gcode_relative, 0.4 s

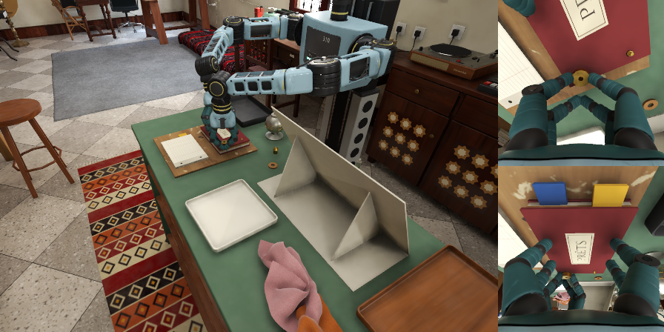R 539 -25 56, -2 40 -92, -100 -4 0, 80, tips 19 -48 131, 19 48 131, -19 48 131, -19 -48 131. L 579 100 52, 0 0 -100, -92 40 0, 17, tips 18 16 130, 19 -17 130, -19 -6 126, -19 5 126. Base. Camera 890 887 621, -36 -70 -62, -89 46 0

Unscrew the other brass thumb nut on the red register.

T1 G91 G1 X0.0 Y0.0 Z0.0 A0.0 B0.0 C0.0 S77.9
T2 G91 G1 X-15.5 Y-3.3 Z0.5 A0.1 B-0.2 C50.4 S2.4
